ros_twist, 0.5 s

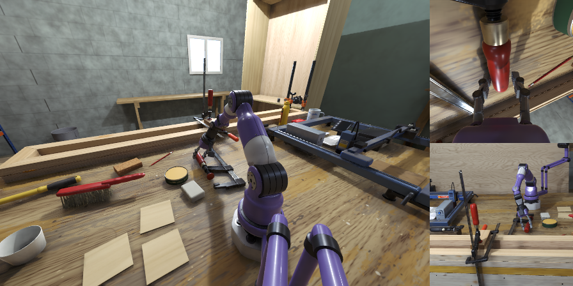R 319 -323 26, 46 -5 -89, 71 62 33, 39. Camera 28 312 438, 27 -86 -43, -95 -30 0

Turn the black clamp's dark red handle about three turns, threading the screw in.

twist: {linear: {x: -0.002, y: -0.001, z: 0.002}, angular: {x: 0.02, y: -0.05, z: 0.00}}
gripper: {position: 0.039}
